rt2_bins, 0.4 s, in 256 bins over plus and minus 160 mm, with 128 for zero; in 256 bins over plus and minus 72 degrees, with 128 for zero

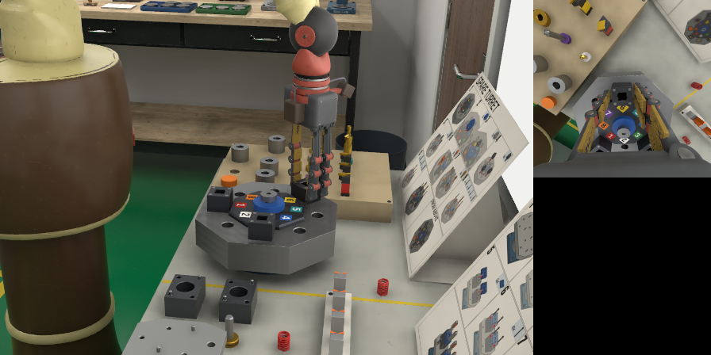R 489 -374 70, 0 0 -100, 38 -93 0, 47. Base. Camera 118 -1421 572, 25 88 -41, 96 -26 2

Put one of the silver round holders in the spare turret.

0 127 131 147 128 128 128 163 128 128 128
